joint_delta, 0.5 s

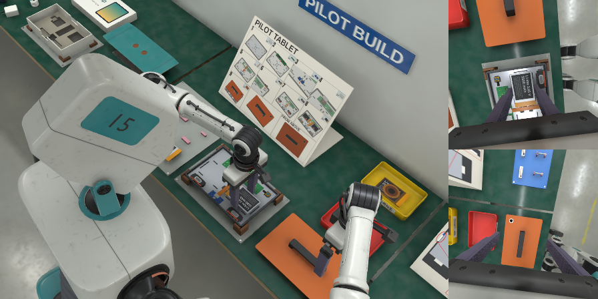R joints 104 51 -98 89 -81 94 -59, 502 -301 165, 0 0 -100, -99 -12 0, 128. L joints 82 15 -88 87 83 -88 -11, 463 19 48, 0 -2 -100, -99 -11 0, 57. Torso joints 355. Base. Camera -70 -549 1313, 37 47 -80, 80 -60 3

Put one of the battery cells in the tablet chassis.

L496493495492496501499490 B500500500
